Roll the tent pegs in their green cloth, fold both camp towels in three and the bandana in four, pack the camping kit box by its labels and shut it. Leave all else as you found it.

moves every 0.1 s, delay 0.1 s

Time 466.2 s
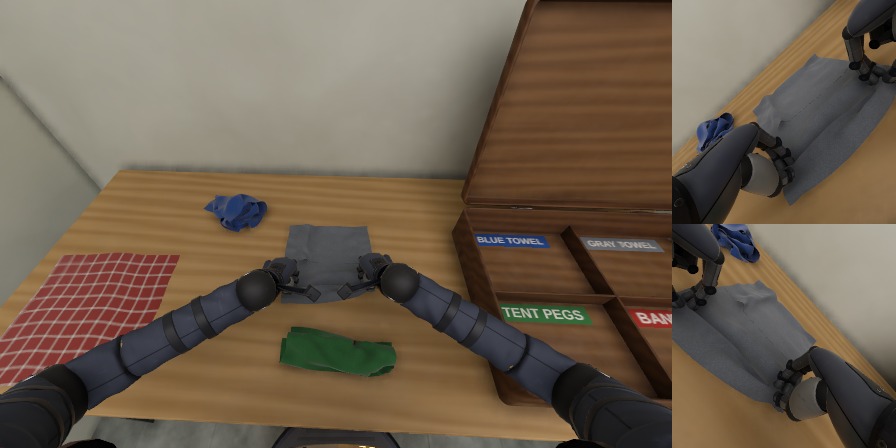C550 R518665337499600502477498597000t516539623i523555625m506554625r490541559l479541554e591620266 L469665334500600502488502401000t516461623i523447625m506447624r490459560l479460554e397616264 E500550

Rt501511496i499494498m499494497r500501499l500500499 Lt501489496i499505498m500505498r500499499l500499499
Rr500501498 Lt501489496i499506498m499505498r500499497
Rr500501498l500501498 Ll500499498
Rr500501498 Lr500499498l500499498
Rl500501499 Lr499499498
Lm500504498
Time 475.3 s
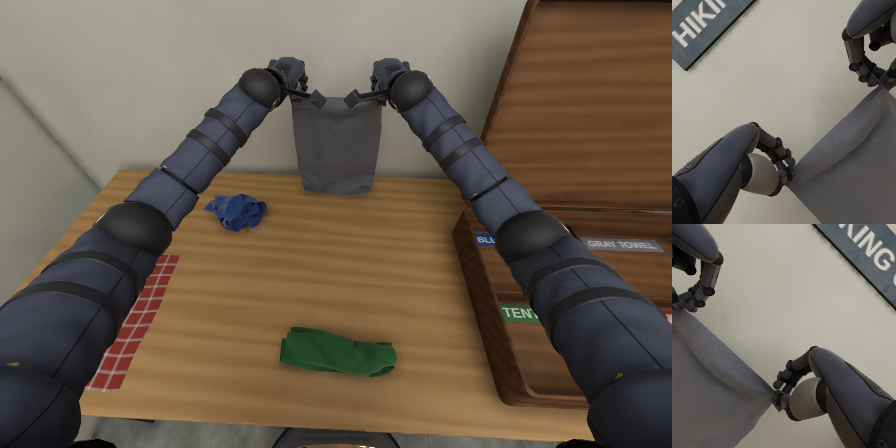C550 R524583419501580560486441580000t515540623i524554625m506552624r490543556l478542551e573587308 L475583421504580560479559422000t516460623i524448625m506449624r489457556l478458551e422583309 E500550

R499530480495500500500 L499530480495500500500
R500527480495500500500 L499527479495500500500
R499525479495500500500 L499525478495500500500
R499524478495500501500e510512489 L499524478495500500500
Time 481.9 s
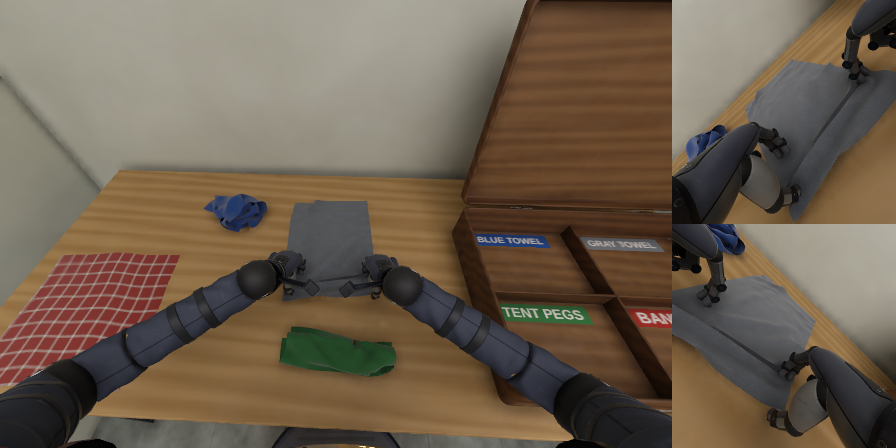C550 R521665335498600502487497599052t515512624i524577625m506580624r490540566l479539559e591622263 L471664338502600502478503402046t516487624i524426625m506426625r490460566l478461560e398616266 E500550

Rt500506500i500497500 Lt499505501
Rt500508501i500496500m500500502 Lt499502501
Ri499496500m500499502 Lt498501501
Rt500497500i499503500m500504501 Lt498505500i500495500m500495500
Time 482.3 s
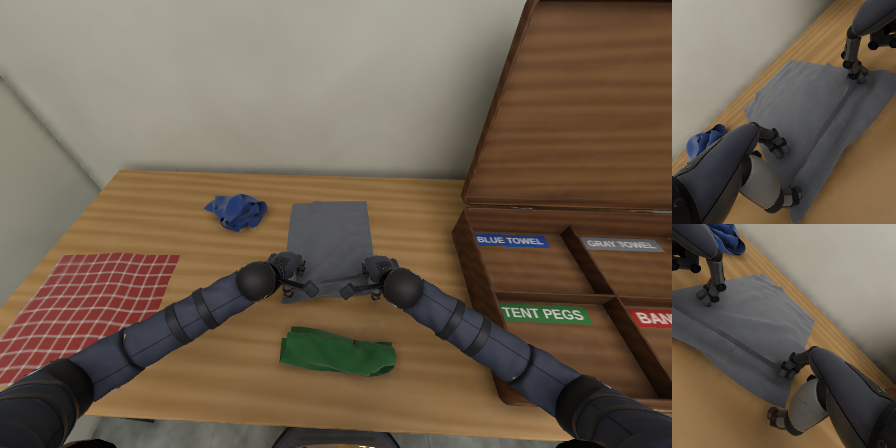C550 R521664335498600503487497599044t515518624i524574626m506580625r490540566l479539559e592622262 L471664337502600502478503402047t516487624i524426625m506426625r490460566l478461560e398615266 E500550

R501503498t500492500i500509500m500508500 L498504498t498510500i500491501m500491500
R501504496 L498504496
R501503495m499507501 L498504494t499509500i500496500
R502503494 L498504494
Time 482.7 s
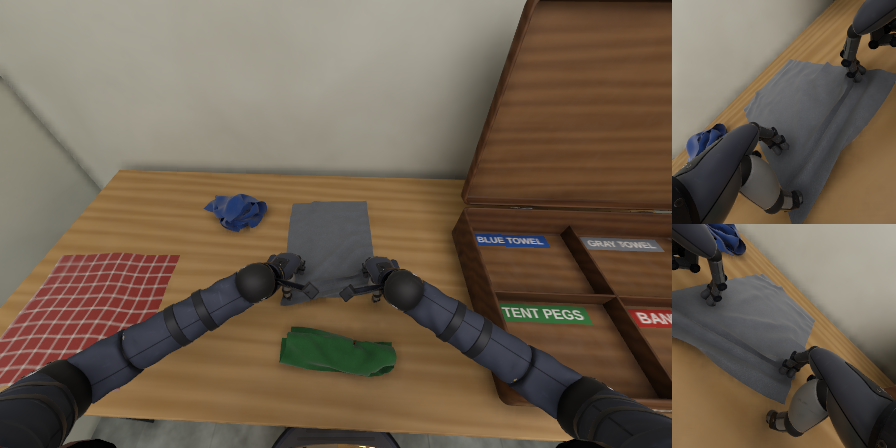C550 R521665334498600503487497599058t515512624i524583626m506587625r490540566l479539559e592622261 L471664336502600502478502402061t514494624i524417626m506417625r490460566l478461560e397615265 E500550

Rt500498500 L498504495t500503500
Rm500499501
Rm500497500 Lt499502500
R501503499m500496500 Lt499501500
Rm500496500
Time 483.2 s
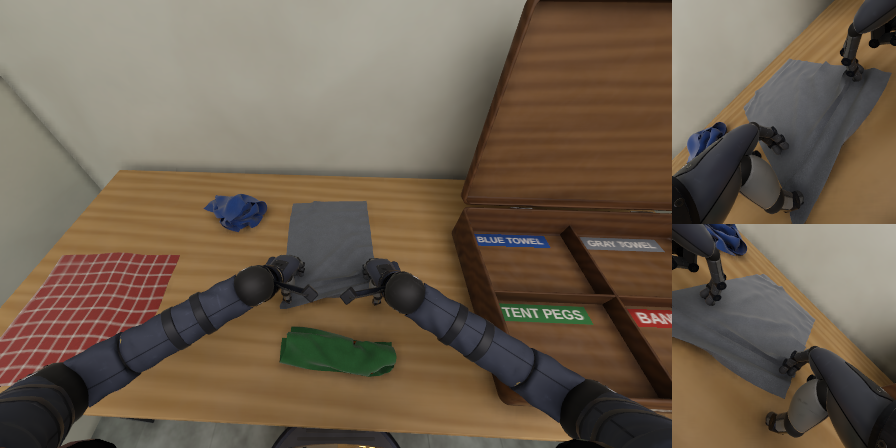C550 R522665333498600503486497599061t515510624i524583626m506588625r490540566l479539559e593622261 L470665335502600502478502402061t515493624i524417625m506417625r490460566l478461560e397615264 E500550

R501497499m500496501 L499497499t499500500
R501483500m500496501 L498483500t499499500
R500472507 L498473507501499499500t500498500
R500473520500500500500m500499499 L498474518501497499500t501497500
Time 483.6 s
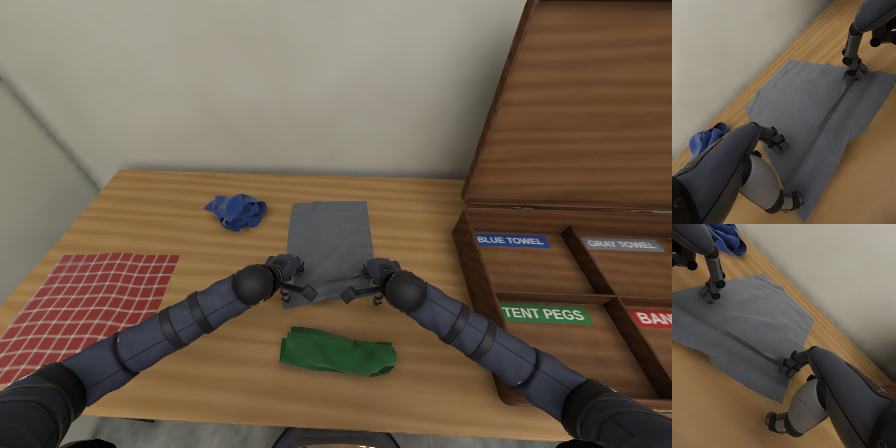C550 R522660333499600502487498599058t515510624i524583626m506583626r490540566l479539559e593621263 L470660335502600502479502402061t514493624i524417625m506417625r490460566l478461560e396614266 E500550

R500478531m500500499 L497478527500496500500
R501481535500500500500e493490527 L497480531500496500500
R501485529e495491522 L498484525500497500500t500499500
R500492514 L499492512500498500500
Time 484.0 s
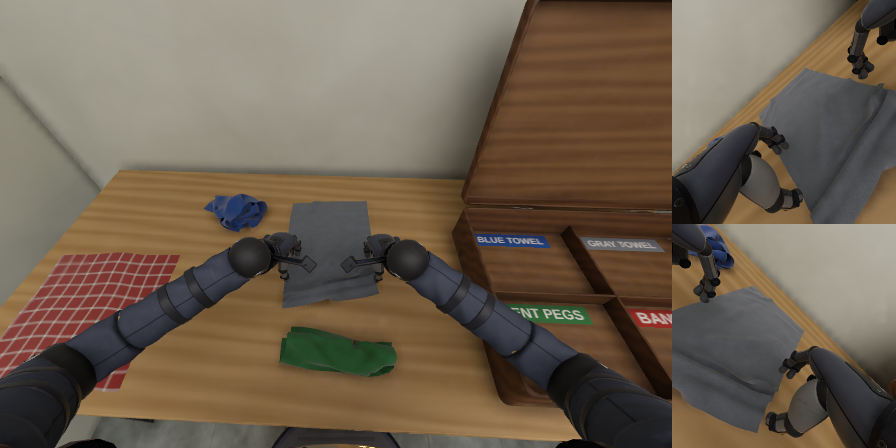C550 R522650346499600502487497599058t515510624i524583626m506583625r490540566l479539559e590617273 L469650346502600503484503401059t515490624i524417625m506417625r490460566l478461560e399612273 E500550

hold
R500499498
L500500499
hold
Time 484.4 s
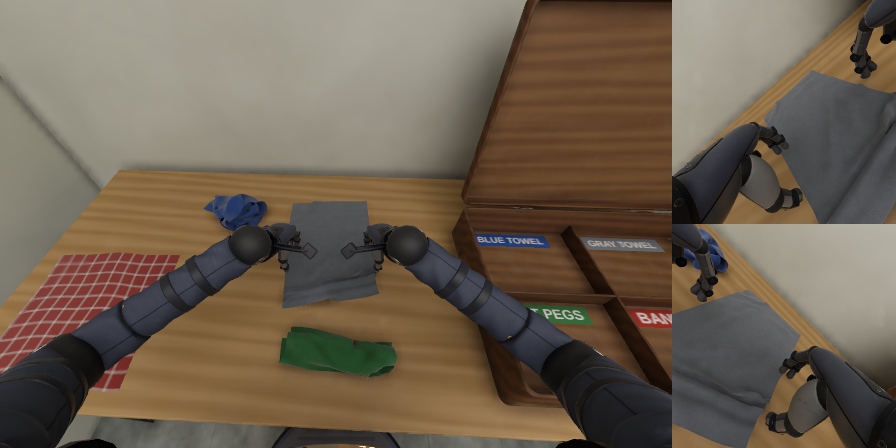C550 R522649348499600503487497599058t515510624i524583626m506583625r490540566l479539559e590617274 L469649348502600503485503401058t515490624i524417625m506417625r490460566l478461560e400612274 E500550

hold
hold
L499500500
hold
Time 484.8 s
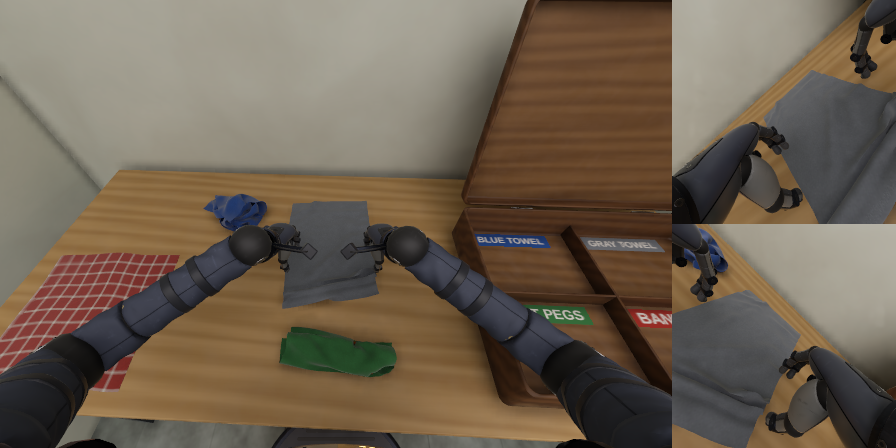C550 R522649348499600503487497599058t515510624i524583626m506583625r490540566l479539559e590617274 L469649348502600503485503401058t515490624i524417625m506417625r490460566l478461560e399612274 E500550

hold
hold
R499507498t500499500i500501500m500501500 L501507490500499501500t500501500i500499500m500499500
R497514495 L502514480500497501500
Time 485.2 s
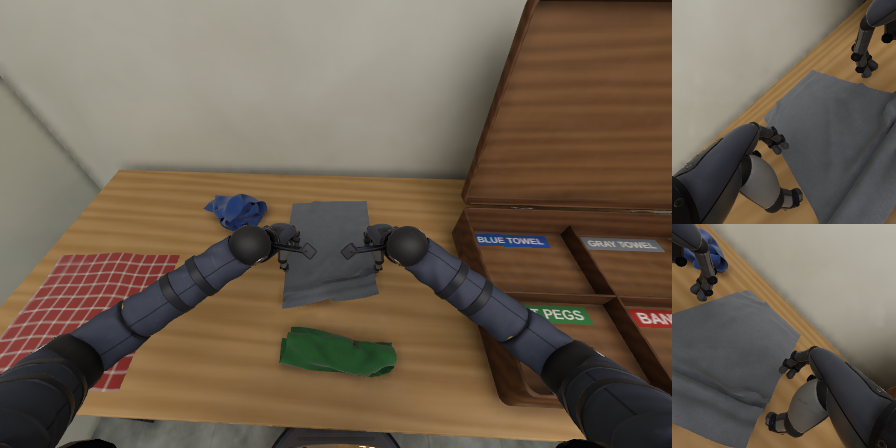C550 R522650347499600503487497599059t515510624i524583626m506583625r490540566l479539559e590617273 L468650346502600503486503401059t515490624i524416625m506416625r490460566l478461560e399612273 E500550

R496516494500500499500 L502516476500497500500
R496516494 L502516477500497500500
R495516495 L502516478499497501500e499506487
R496516495499500499500 L503516479499497501500e500505489
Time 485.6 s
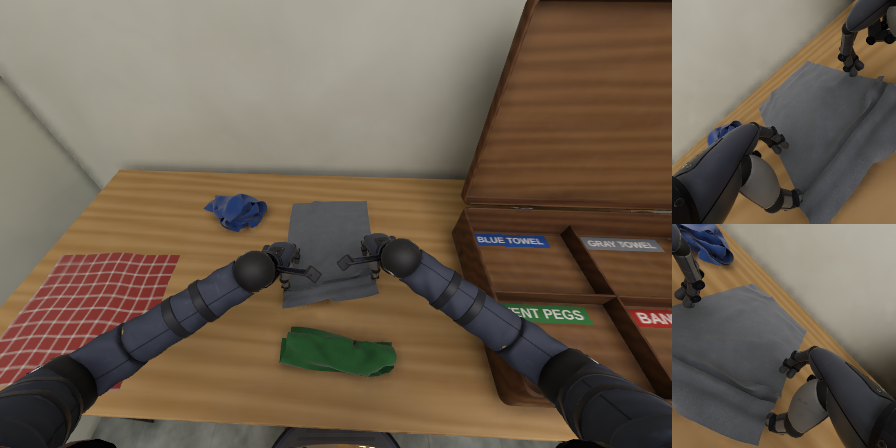C550 R520657345500600502487497599060t515509624i524584626m506584625r490540566l479539559e588620271 L469657337501600502491502400060t515491624i524416625m506416625r490460566l478461560e399616266 E500550

R498515497 L502515487
R500513499 L500513495
R500512500 L500513499
R500512500 L500512500
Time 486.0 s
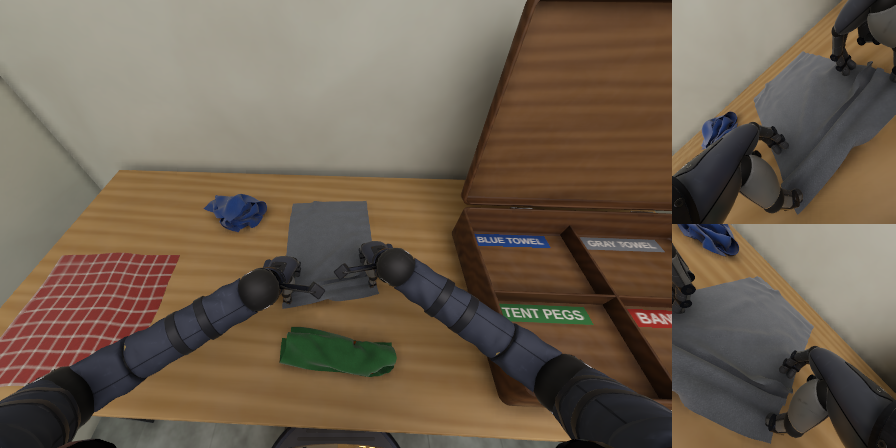C550 R520663344500600502487498599060t515509624i524584626m506584625r490540566l479539559e587621269 L470664333500600502492502400060t515491624i524416625m506416625r490460566l478461560e399617263 E500550

L500507500
R500503499
Lt501500500
Lt501500500
Rt501496500i500504500m500504500 Lt501504500i500496500m500496500
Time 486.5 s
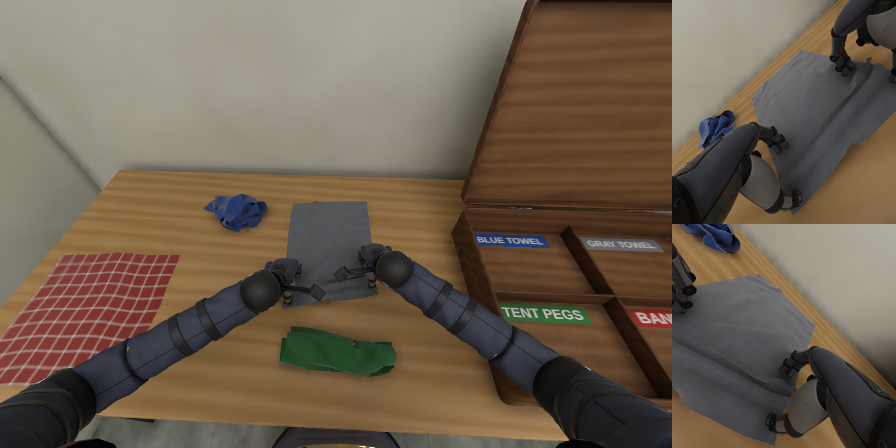C550 R519665344500600501487499599060t514510624i524584626m506584625r490540566l479539559e587621269 L470665333500600502492502400060t514491624i524416625m506416625r490460566l478461560e400618263 E500550

R501503498t501487500i500511500m500511500 Lt501505500
R501503495t501485500 L500503498
R501503493t501486499 L500503497t501505500
R501503493t501491499m500503500 L499503497t502505500
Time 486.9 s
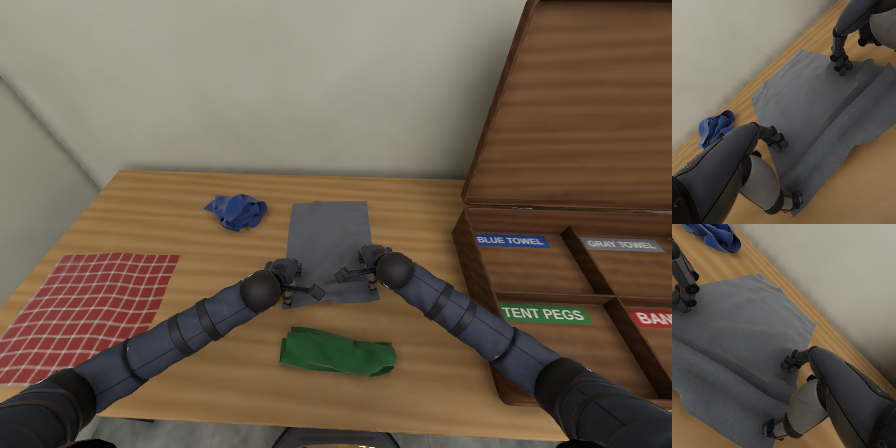C550 R520665343500600501487499599084t515496624i524594626m506595625r490540566l479539559e587622268 L470665333500600502492502400066t514493624i524412625m506412625r490460566l478461560e400618263 E500550

L499503497
R501502498t501498500 Lt501504500
Rt500507501i500498500m500497500r500500499
Rt500514502i499496500m500494500r500500497l500501498
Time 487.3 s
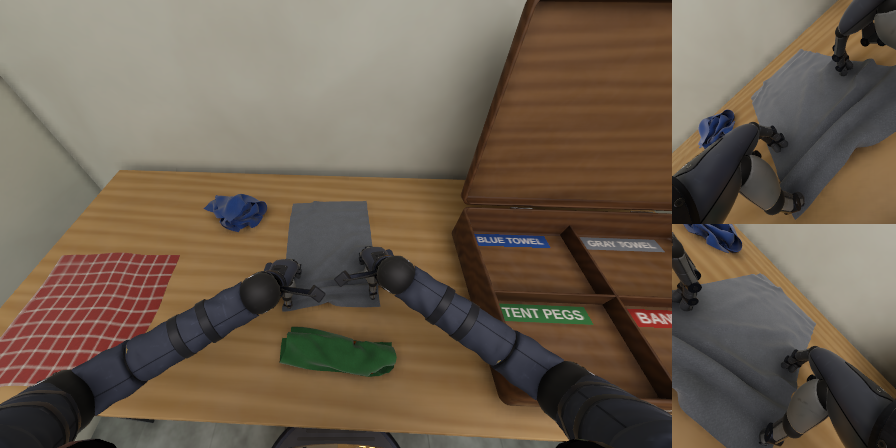C550 R520665342500600502487498599088t516492624i524594626m506596625r490540566l479539559e588622267 L470665332500600502492502400068t515495624i524412625m506412625r490460566l478461560e399618262 E500550

Rt500516502i499495500m500493500r500500498l501500498 Lt501507500i500496500m500496500
R501503497t500508502i500500501m500499501 Lt501507500
R501503496t500496500i500506501m500509501r500500501l500500501 L500503498t501506500
R502504494t500488498i501514499m500515500r500500502 L500503497
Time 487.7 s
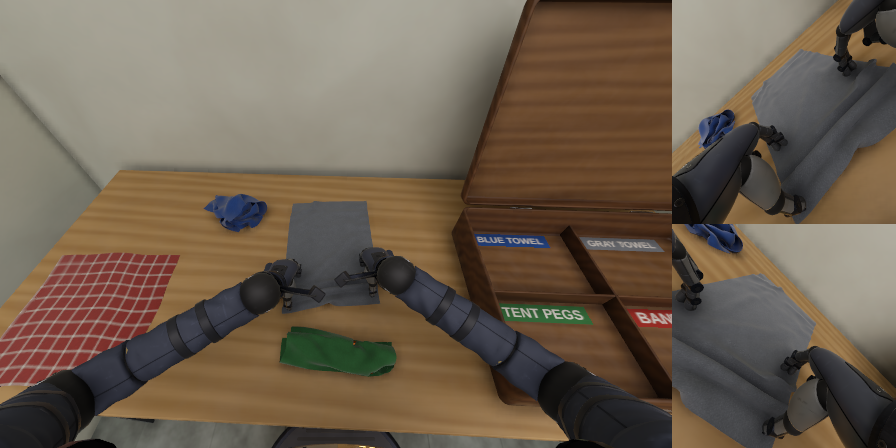C550 R520665341500600501487499599078t515501626i523594626m506594626r490540564l479539558e588622267 L470665332500600502492502400077t515501624i524408625m507408625r490460566l478461560e399618262 E500550

R502504493t500485497i500509498l500500502 L499503497m500499500
Rt501488497i500507498m500508499
Rt501493498m500505500 Lt500500501
Lt500499500
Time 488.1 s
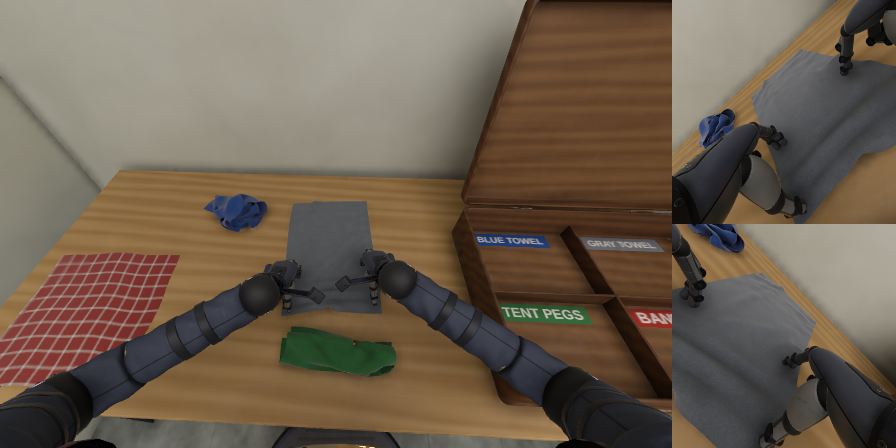C550 R520665339500600502487498599096t515485622i523603625m507607625r490540566l479539559e589622265 L470665332500600502492502400079t516502624i524408625m507408625r490460566l478461560e399618262 E500550

hold
R500500500 L500501499t500498500
R500490500t500501500m499500500 L500491499
R500479501t500502501e504495508 L499481502t500498500
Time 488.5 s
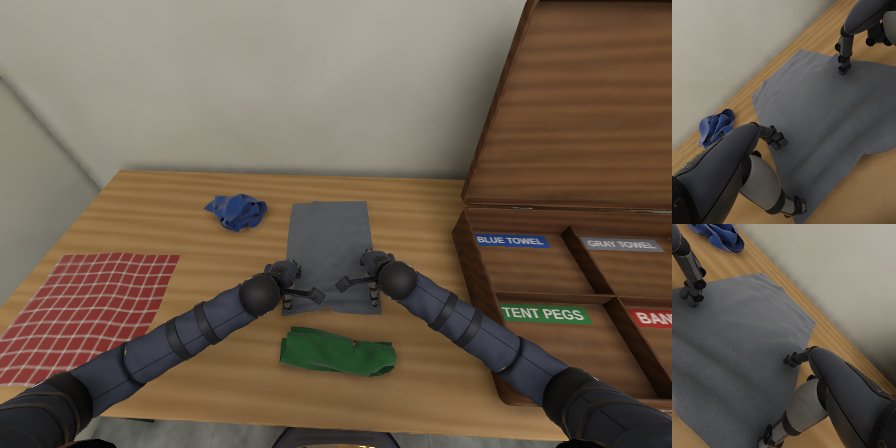C550 R520664339500600502487498599096t515484622i524604625m506609625r490540566l479539560e589622265 L470663331500600501492501400077t516500625i524408625m507408625r490460566l478461560e399618262 E500550

R500479507500500501500t500503501m500498500 L498480511
R500487512t500503501 L498487519t499499500
R500491515 L498490524501499499500
R500491516501500501500 L498492525
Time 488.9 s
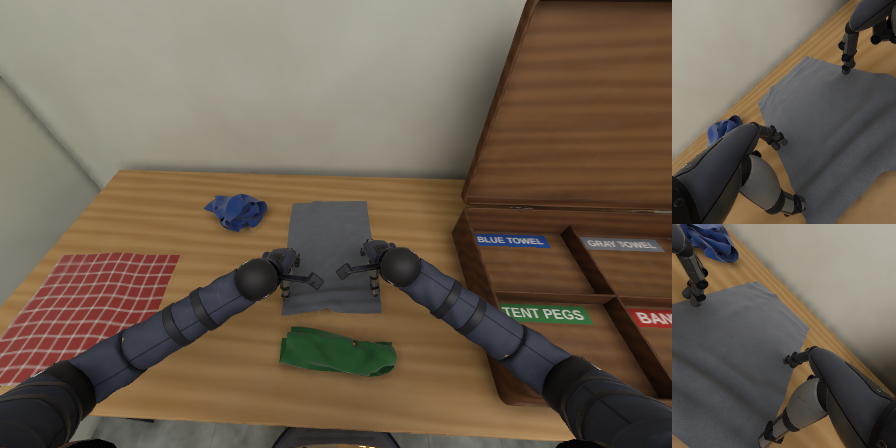C550 R520657343499600502487498599096t515487623i524604625m506607625r490540566l479539560e589620270 L469656338501600502493502400076t515499625i524408625m507408625r490460566l478461560e400616267 E500550

R500490515 L497492524
R500491513 L497491522e502493514
R500495509500499500500 L498494514501500499500e500494509
hold
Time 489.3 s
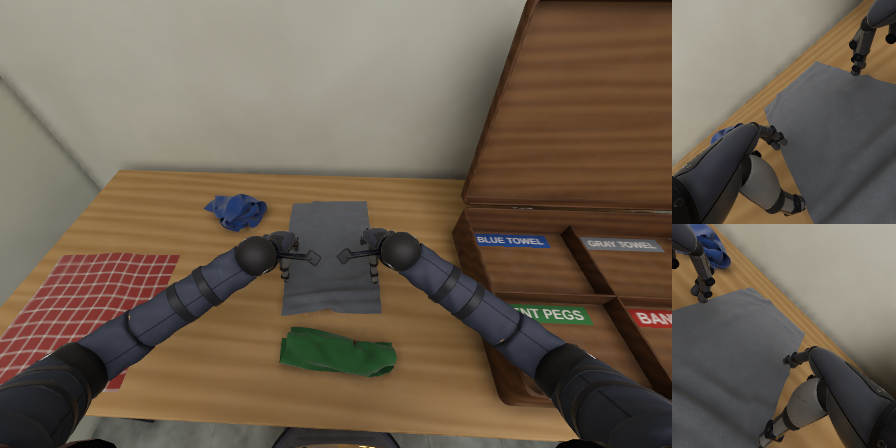C550 R520653349498600503486497599096t516488623i524604625m506607625r490540566l479539560e588618273 L468653347502600503493503400076t515499625i524408625m507408625r490460566l478461560e401614272 E500550

hold
hold
hold
hold
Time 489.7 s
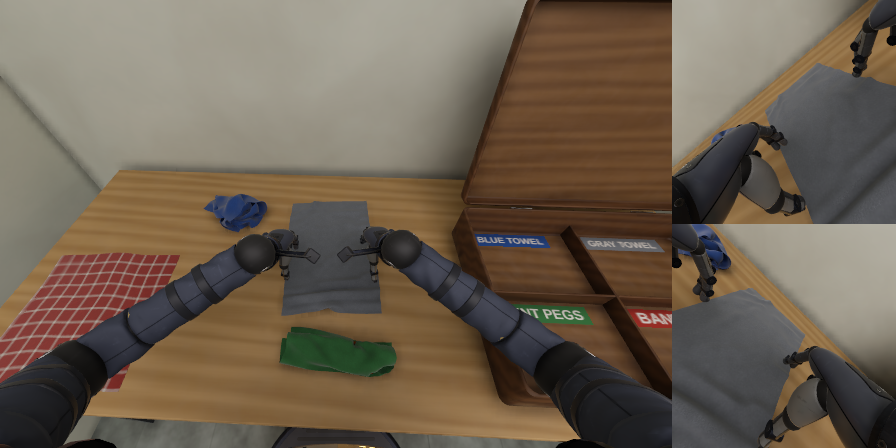C550 R520653349498600503486497599096t516488623i524604625m506607625r490540566l479539560e588618274 L468653347502600503493504400076t515499625i524408625m507408625r490460566l478461560e401614272 E500550

R500500500 L500500499
hold
hold
hold
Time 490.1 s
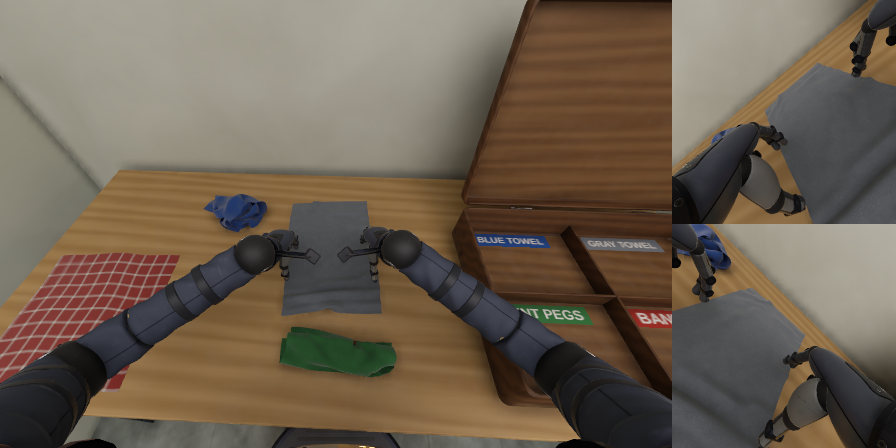C550 R520653349498600503486497599096t516488623i524604625m506607625r490540566l479539560e588618274 L468653347502600503493504400076t515499625i524408625m507408625r490460566l478461560e400614272 E500550

R499507500t499512502i500492501m500491500 L502507500499499500500t500493500i500505500m500508500
R498513500500501501500t499515502i500488501m500488500 L503514500t500489500m500511500
R498516500t500513501m500488500 L504516499500498500500i500505500m500505500
R498515500i500496498m500488500 L503515500500498499500t500497500i500505500m500504500
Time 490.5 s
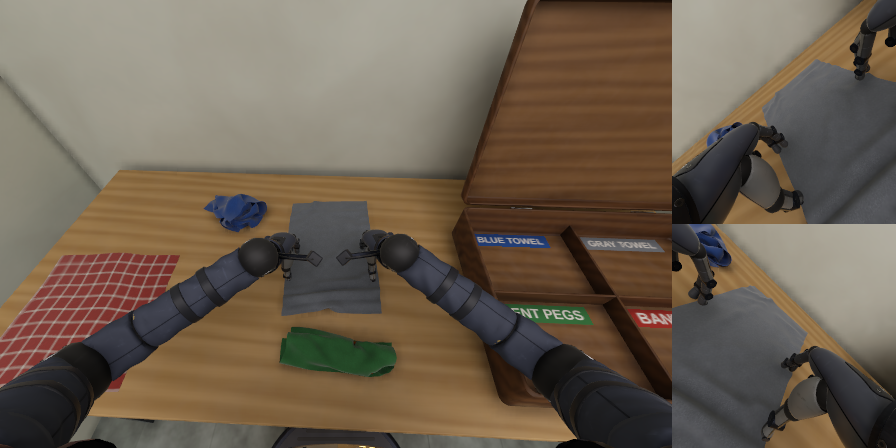C550 R520658349498600502487497599078t515500625i523592627m506595625r490540566l479539560e587620272 L469658347502600503495503400060t515490625i524413625m507416625r490460566l478461560e402616271 E500550

R499509500499500500500t500504500i500494499m500488500 L502509500t500501500i500502500m500501500
R499504500t500500498i500490499m500494500 L500503500t500496500i500503500m500505500r500500499l501500499
R500505500t500502498i500496500m500495500 L500505500t500499500i500501500m500501500l501500500
R500509500t500507499i500496500m500497500 L500509500t500493499i500505500m500503499r500500499l500500499
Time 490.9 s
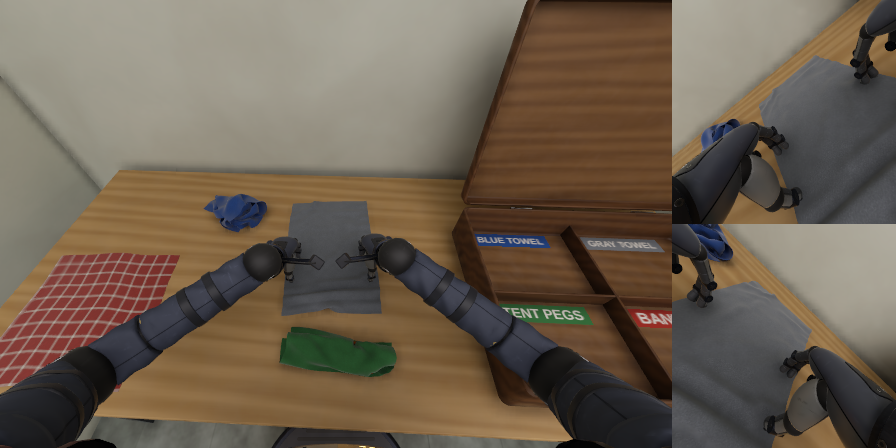C550 R519661349498600502487498599065t515505625i523584625m506585625r490540566l479539560e586620272 L469661347503600502496503400054t515487625i524417625m506419625r490460566l479461559e403617270 E500550

R500511500t500503500m500496500 L501511499t500501500i500501500m500499500r500500501l500500501
R500510499t500502500m500499500 L500510499
R500506499t500503500m500498500 L500506500i500499500
Rt500509500i500497500m500496500r500500498l500501498
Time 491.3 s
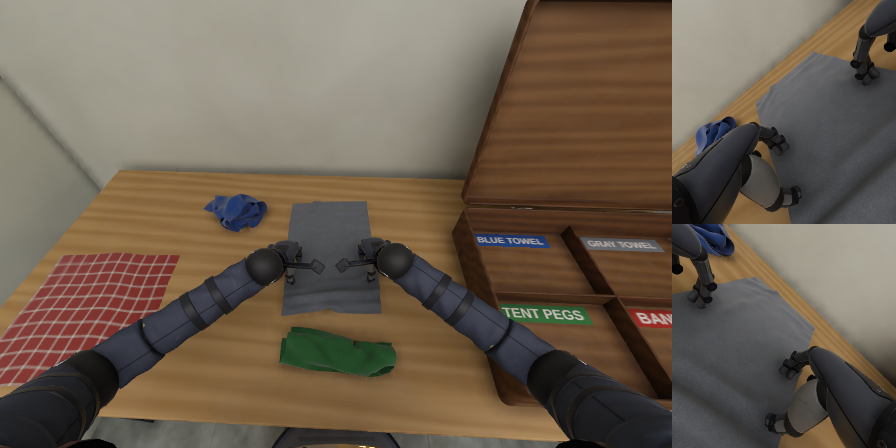C550 R519665349498600502487498599058t515509624i523582625m506582625r490540566l479539560e585621271 L469665347503600503496503400053t515487624i524418625m506419625r490460566l479461560e404617270 E500550

R500503500t501515499i500493500m500493499r500500497l501500497
Rt501515499m500493499l501500497
Ri500494499m500494499r500500497l501500497 Lt500497500i500503500m500503500
R501503501t501510499i500493499m500494499r500500497 Lt500495500i500505500m500505500
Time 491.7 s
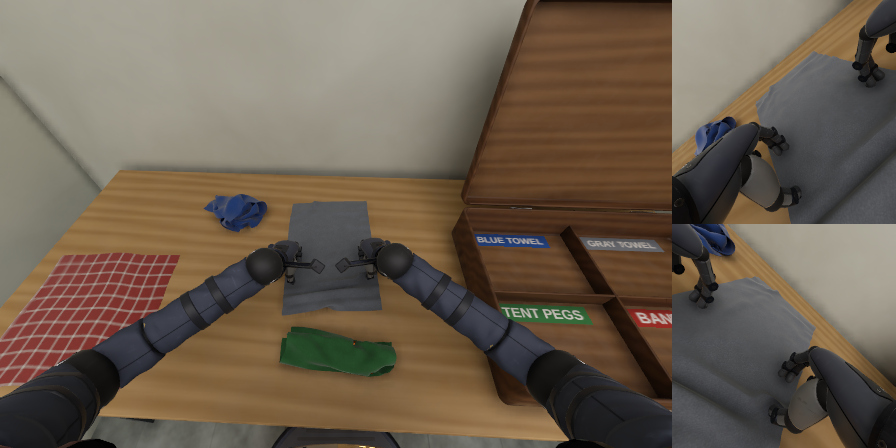C550 R519665349498600501487498599037t515523624i523575625m506573624r491540563l479539556e585621271 L470665347503600502496503400053t515487624i524419625m506419625r490460567l479461560e404617270 E500550

R501502502t501509499i500493499m500494499r500500497l500500498 L499503501i500505500m500505500
Rt500497501i500501501m500501501r499500504l499500504 Li500505500m500505500
R500502503t499491502m500504502l499501504 L499503502t501495500i500504500
Rt499489502l500501503
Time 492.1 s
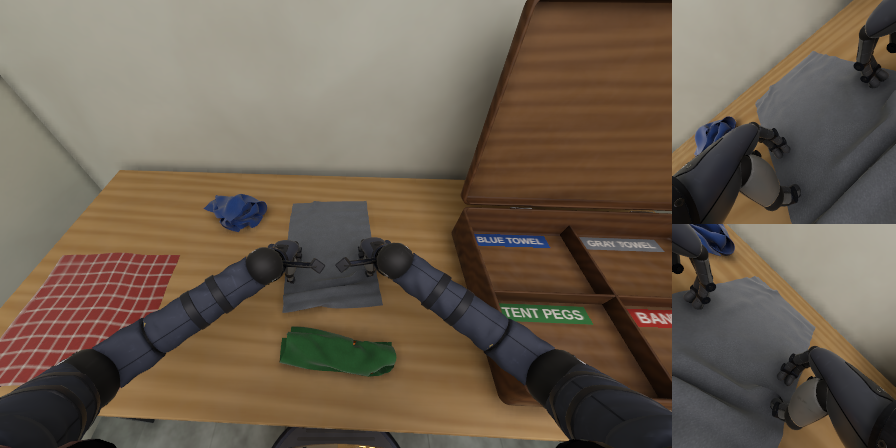C550 R519665350497600502487498599031t516526624i523572625m506572625r490540564l478539558e585621272 L469665347503600502496502400044t514485625i524425625m506426625r490460567l479461560e404617270 E500550

Rt499490501r500500502l500500502 Lm500501500
Li500502500m500502500r500500499l500500499
Rt499493501 L500503501i500501500m500501500
Rt499500501i500497500m500497500 Lt501496500i500501500m500501500
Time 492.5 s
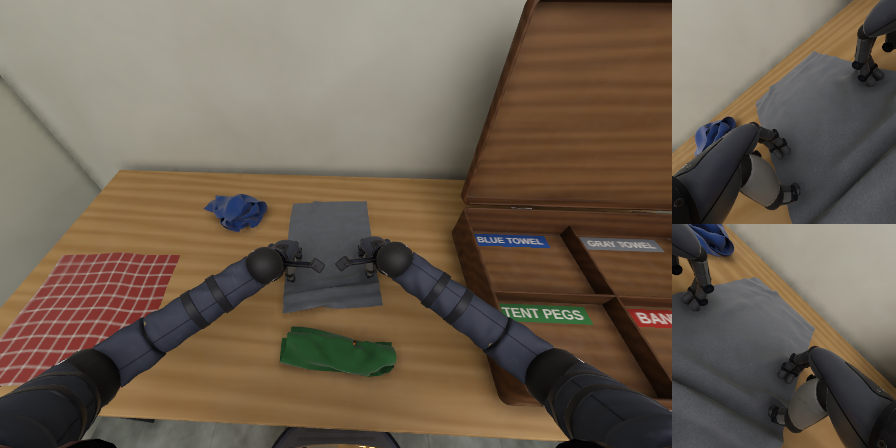C550 R519665350497600502487498599039t515519625i523573626m506573626r490540566l478539560e585621272 L470665348503600502496502400040t515483625i524428625m506428625r490460566l479461559e404617270 E500550

Rt500505500i500494500m500494500l501500500 Lt500498500i500501500m500502500
R500503500t500506500 L499503501t501489500i500505500m500505500l500500501
R501504501t500507500i500495500m500495500 L499503502t500494500m500505500
R501503502t500507500 Lt501494500i500505500m500505500
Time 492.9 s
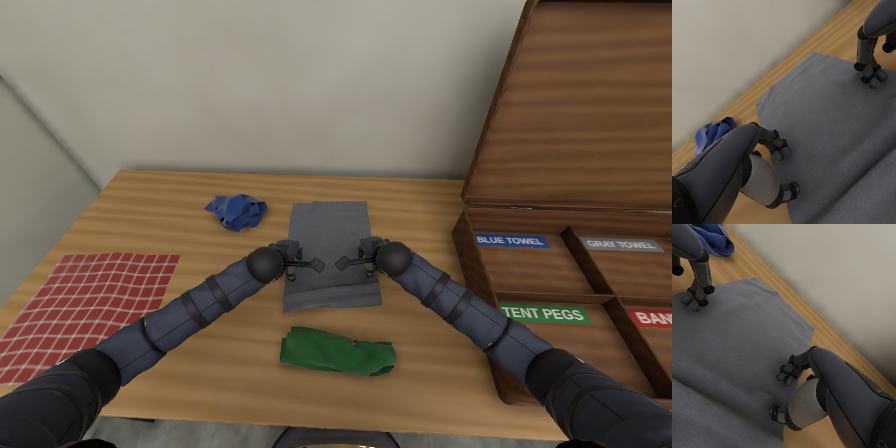C550 R519665350497600502487498599030t515522625i523567626m506567626r490540566l479539560e585621272 L470665348503600502496502400031t515478625i524431625m506432625r490460566l478461560e404617271 E500550

Rt501506499i500497499m500497499 L499503502t500494500i500503500
Rt501510497i500494498m500495498r500500498l500500498 Lt501494499l501500499
R500503501t501511497i500494499m500494498r500500497 Lt501488498i499504499m500504499r500500498l501500497
Rr500500497l501500497 Lt501485496i499507498m500506498r500500497
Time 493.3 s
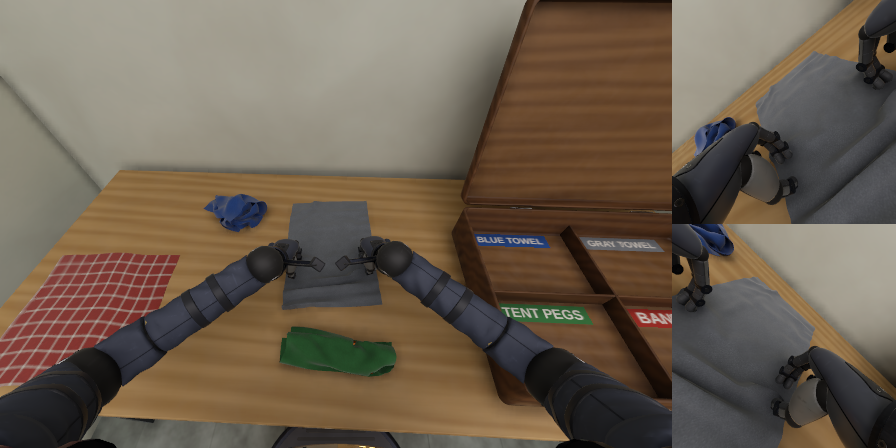C550 R519665350498600501487498599014t516533623i523561624m506561624r490540565l479539558e585621272 L469665348503600502496502400021t515472624i524435625m506435625r490460565l479461559e404617270 E500550

Rt499497501i500502501m500500501r500500501l500500501 Lr500500497l501500497
R500501500t499498502i500499501m500499502 Li500504499m500504499r500500497l501500497
R500501501 L500500501r500500497
Rt500501501 Lt500498500i500502500m500502500r500500497l500500498
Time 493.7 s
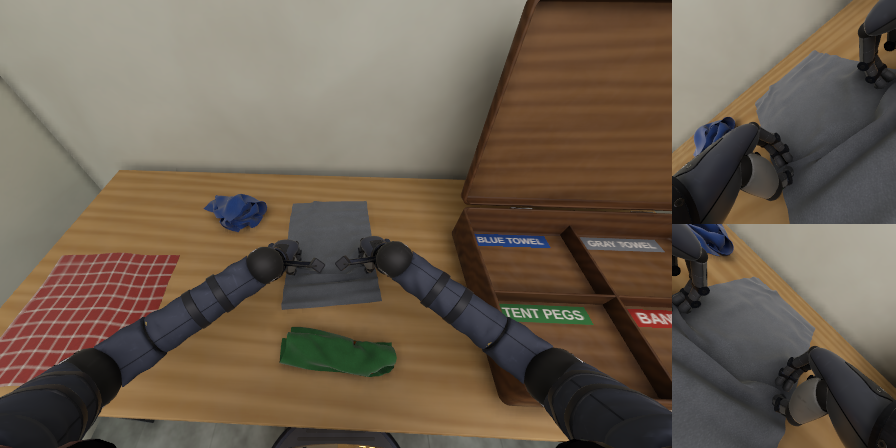C550 R519665351498600502487498599011t515534624i523560625m506559625r490540565l478539559e585621272 L469665348503600502496503400003t516460621i523441623m506441623r490460561l479461555e405617270 E500550

Rt500502500i500498500m500498500 Lm500502500r500499497l500500498
Rt500508498i500496499m500496498r500501498l501500499 L500500501t500498500i500502500m500502500l500499498
Rt501512496i499494498m500494497r500500497l501500497 Lt500497500i500502500m500503500r500499498l500499498
Rt501509497m500495498r500500497 Li500503500r500499498
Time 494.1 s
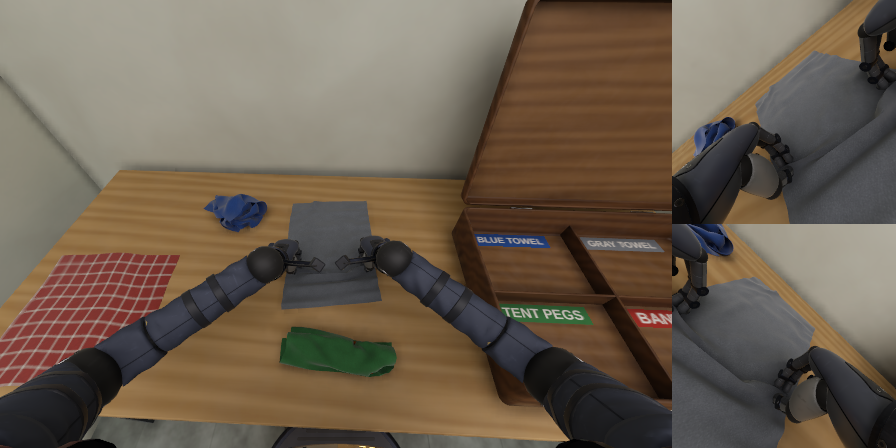C550 R519665351498600502487498599001t515540623i523556625m506555624r490540564l479540558e585621272 L469665348503600502496503400001t516459622i523443624m506443624r490459558l479460553e405617270 E500550

Rt500503499i500498499m500498500r500500497l501500498 Lt501496499m499503499l500499499
R500501500t500501500i500499500r500500497l500500498 L500501500t501495499i499503500m499503499r500499499l500499499
Rt500505498i500497499m500498499l500500498 Lm500503499r499499499
Rt500506498m500497499r500500497l500500498 Li499503499m500503499r499499499l500499499
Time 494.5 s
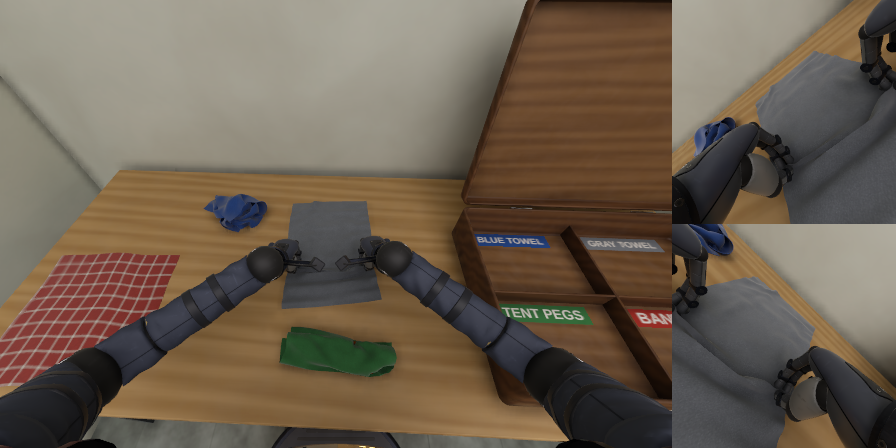C550 R519665351498600502487498599000t516541622i523554624m506554623r490540560l479540554e585621272 L469665348503600503496503400000t516458622i523444625m506445624r490458556l478459551e405617270 E500550

Rl500501498 Lt501495499i500504499m500504499
Rt500506498i499497499r500501497l500501498 Lt501495498
Rl500501498 Lt501494498i500504499r500499500
Li499505499
Rr500501499l500501499 Lm500504498
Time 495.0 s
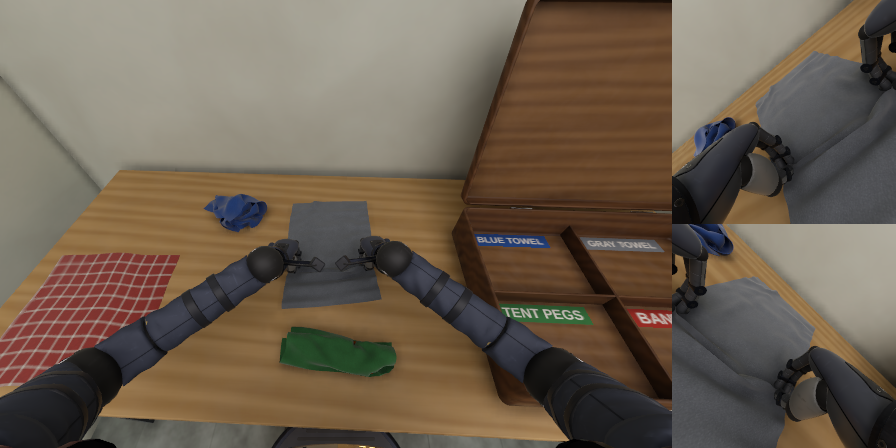C550 R519665351498600502487498599000t516541622i523554624m506553624r490541557l478541552e585621272 L469665348503600503496503400000t516458622i523445625m506445624r490457556l478458551e405617270 E500550

R500497502 L500497501
R500491503r500502499 L500491503t501493498
R500485504 L500486505m500504499
R501484504r499501499e503494508 L500484504
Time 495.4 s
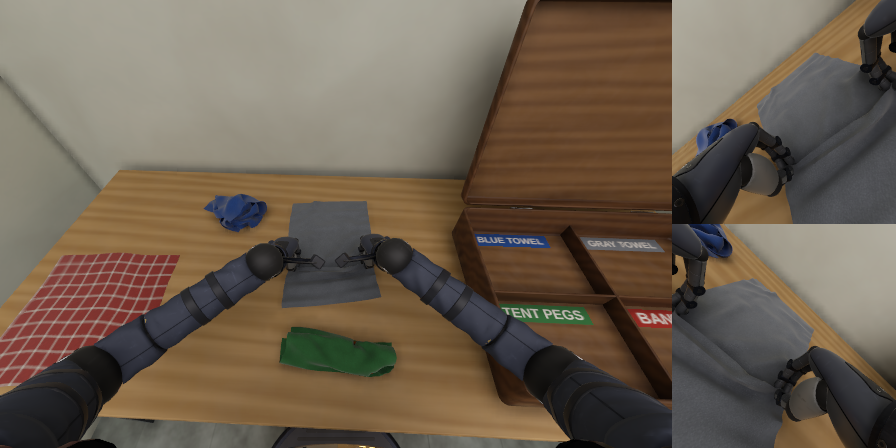C550 R519662351498600501487498599000t516541622i523554624m506553624r490543556l478542551e585620273 L470662349503600502496503400000t516458623i523445625m506446624r490457556l478458551e405617271 E500550

R501484504 L500484504i499505498
R500485504 L501485504t501492497m499505498
R500488503 L501489503
L500495501
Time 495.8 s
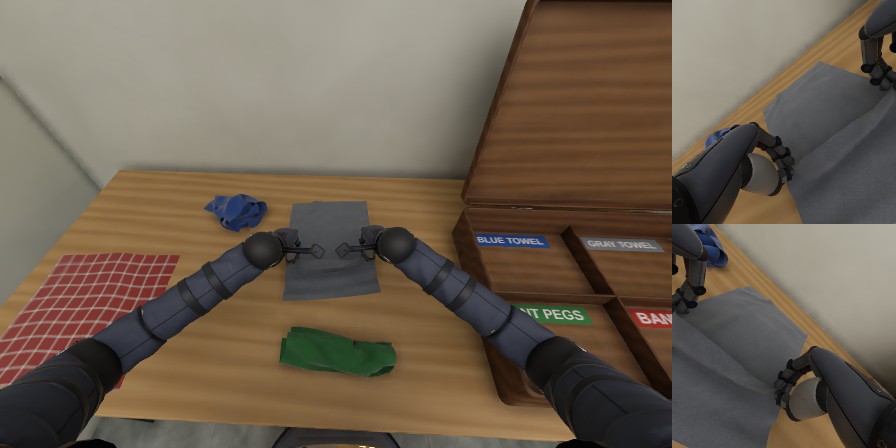C550 R519655353498600502487498599000t516541622i523554624m506553624r490543556l478542551e585618276 L470656351503600503496503400000t515458623i523446625m506447624r490457556l478458551e404615274 E500550

hold
R500500500
hold
R500491502503500500500 L500491502502500500500
R501477505507501501500 L501477506506501500500e495494505
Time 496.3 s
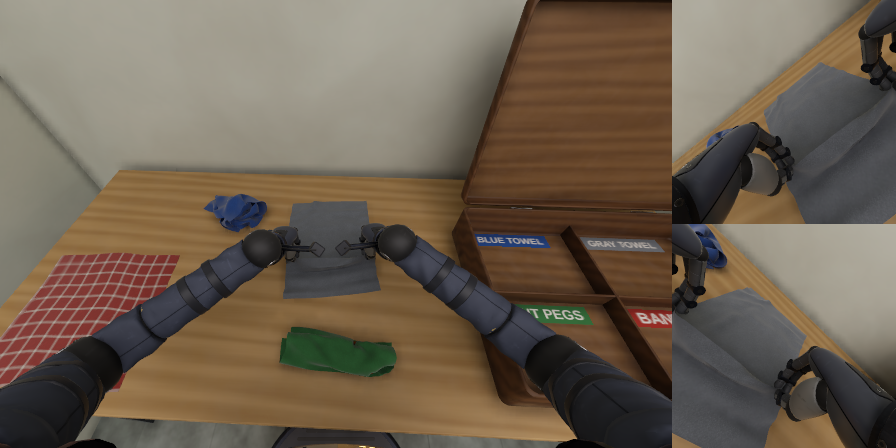C550 R519654353498600503487497599000t516541622i523554624m506553624r490543556l478542551e586618276 L470654351503600504496504400000t515458623i523446625m506447624r490457556l478458551e404615274 E500550

R502468506509501501500 L501468508509501500500e494492507
R501466506509501500500 L501466509510501500500
R501466507509501500500 L502467509509501500500
R501466508509501501500 L501466509509501500500
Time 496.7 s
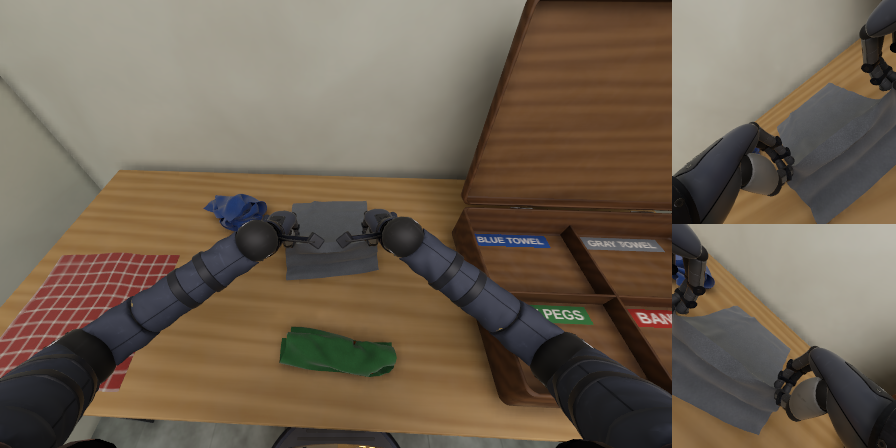C550 R520639357497598517488483598000t516541622i523554624m506553624r490543556l478542551e587616277 L470639356503598517494518402000t515458623i523446625m506447624r490457556l478458551e402612277 E500550

R502467507509501501500 L501466509509501500500
R502467506510501500500e503494506 L501467508510501500500
R502467503510502500500e503494506 L502467505509501500500
R501468498509502500500 L502468500508502500500
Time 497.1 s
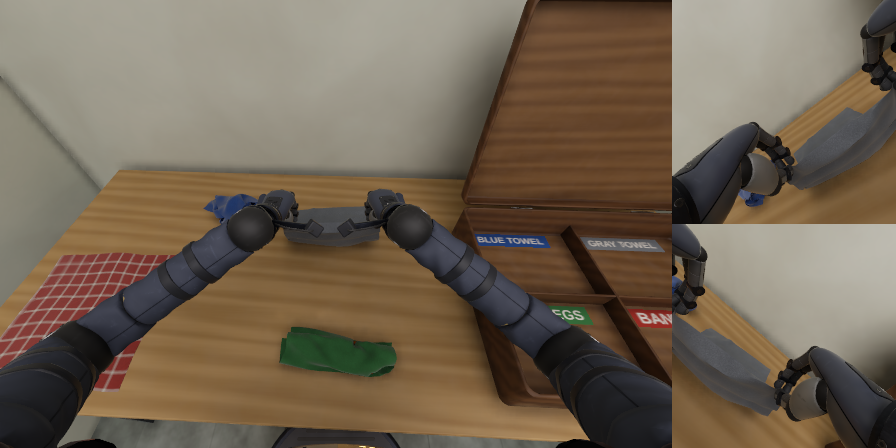C550 R520624360497595531491468594000t516541622i523554624m506553624r490543556l478542551e588614280 L471624359503595531492531405000t515458623i523446625m506447624r490457556l478458551e402610279 E500550

R500469495508501500500 L501469497509502500500
R500469494508501500500 L501469497509501500500
R501469494508501500500 L501469497508501500500e496493505
R501469494508501500500 L501469496508502500500e495492505
